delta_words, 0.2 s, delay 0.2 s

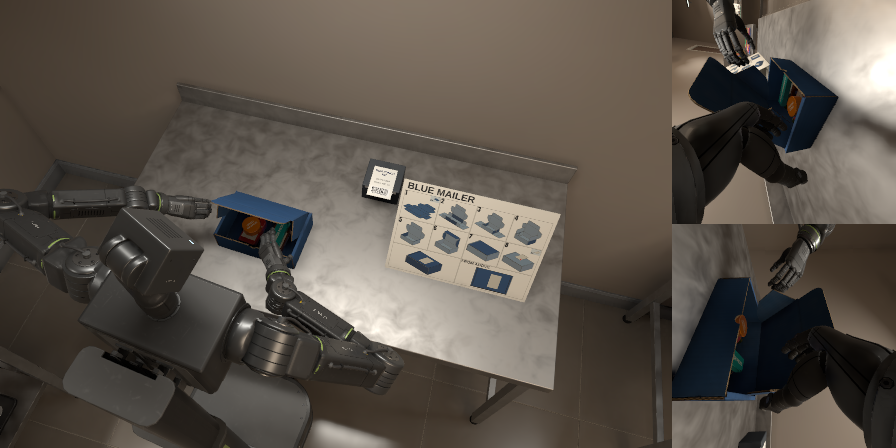R -160 1296 672, 31 62 72, -72 -34 60, 66, tips 13 0 105, 18 79 105, 3 78 106, -10 80 102, -24 85 87. L -417 1318 811, 19 78 60, -95 0 30, 60, tips 13 -3 105, 18 -76 105, 4 -75 106, -10 -76 102, -23 -78 91. Base. Camera 1444, 0 87 50, 100 0 0

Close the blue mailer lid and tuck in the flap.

R left 26 up 27 tipaway 3 cw 7 tipleft 17 close 1t500500500i500500500m500500500r500501500l501494503 L right 3 up 2 away 59 tipnear 18 ccw 1 tipleft 5 open 1t500500500i500500499m500500500r500500500l500500500 B500500500
